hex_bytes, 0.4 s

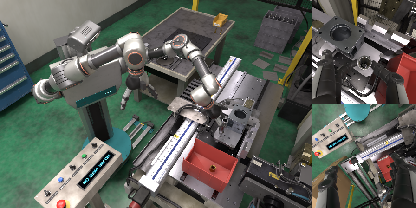R -72 674 661, 0 100 0, 84 0 55, 126, tips 0 -75 145, 23 74 147, 0 74 147, -23 74 147. L 361 915 738, 64 77 -7, -11 0 -99, 25, tips 0 23 144, 23 -84 143, 0 -20 147, -23 -77 145. Base. Camera 1140, 0 73 69, 100 0 0

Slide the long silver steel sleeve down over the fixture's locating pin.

8008008008008008000008008008008008008008008008008008008007358158E7800800800EBB800800800800800800800800800800800800800800800
